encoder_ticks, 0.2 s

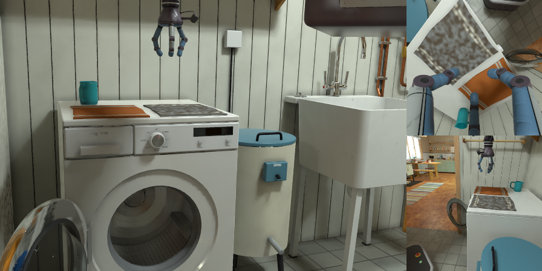R joints 26 146 146 0 -90 -90, 711 -316 1064, 0 0 -100, 43 90 0, 59, tips 0 -40 147, 31 18 147, -31 18 147. Torso joints 830. Camera -2 979 1052, 40 -90 -19, -91 -41 3
2339,146,146,2049,1023,1026,59,0,-40,147,31,18,147,-31,18,147,830

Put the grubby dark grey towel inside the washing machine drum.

2393,158,157,2049,1026,1026,60,0,-39,147,33,19,147,-33,19,147,830
